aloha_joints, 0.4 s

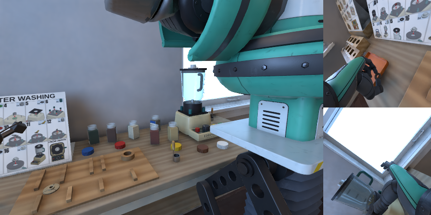R joints 56 98 -99 128 -86 -42 -116, 419 -271 252, 57 82 0, 82 -57 0, 96, tips 15 -33 109, 21 127 110, 4 127 112, -12 127 108, -30 122 87. L joints 21 102 -73 91 38 -27 109, 266 692 32, 0 0 -100, -42 -91 0, 8, tips 18 -30 107, 18 -62 108, 6 -45 65, -10 -42 57, -22 -41 52. Torso joints 331. Base. Camera -214 372 343, 90 -36 -24, -38 -92 -3
[0.363, 1.789, -1.267, 1.586, 0.662, -0.480, 1.898, 0.09, 0.018, -0.030, 0.107, 0.018, -0.062, 0.108, 0.006, -0.045, 0.065, -0.010, -0.042, 0.057, -0.022, -0.041, 0.052, 0.982, 1.705, -1.733, 2.238, -1.494, -0.740, -2.019, 1.00, 0.015, -0.033, 0.109, 0.021, 0.127, 0.110, 0.004, 0.127, 0.112, -0.012, 0.127, 0.108, -0.030, 0.122, 0.087, 0.331, 0.000, 0.000, 0.000]

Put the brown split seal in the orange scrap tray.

[0.329, 1.715, -1.218, 1.364, 0.913, -0.456, 1.705, 0.00, 0.017, -0.032, 0.105, 0.019, -0.058, 0.106, 0.006, -0.045, 0.065, -0.010, -0.043, 0.057, -0.021, -0.041, 0.052, 0.982, 1.705, -1.733, 2.238, -1.493, -0.740, -2.019, 1.00, 0.016, -0.033, 0.109, 0.021, 0.127, 0.109, 0.004, 0.126, 0.112, -0.012, 0.127, 0.108, -0.030, 0.122, 0.087, 0.331, 0.000, 0.000, 0.000]
